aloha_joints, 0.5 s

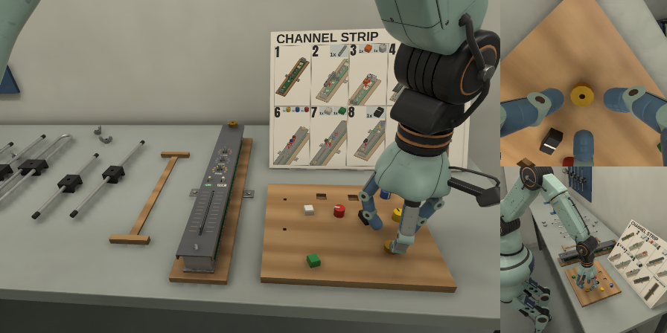R joints 34 34 105 8 36 -167, 390 -280 44, 0 0 -100, -60 80 0, 37, tips 0 -27 146, 23 14 147, -23 13 147. Torso joints 280. Base. Camera -8 -227 404, 76 34 -56, 38 -92 -5
[0.602, 0.586, 1.828, 0.135, 0.624, -2.922, 0.26, 0.000, -0.027, 0.146, 0.023, 0.014, 0.147, -0.023, 0.013, 0.147, 0.280, 0.000, 0.000, 0.000]

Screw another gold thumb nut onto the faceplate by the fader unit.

[0.598, 0.622, 1.825, 0.140, 0.591, -2.925, 0.26, 0.000, -0.027, 0.145, 0.023, 0.014, 0.147, -0.023, 0.013, 0.147, 0.280, 0.000, 0.000, 0.000]
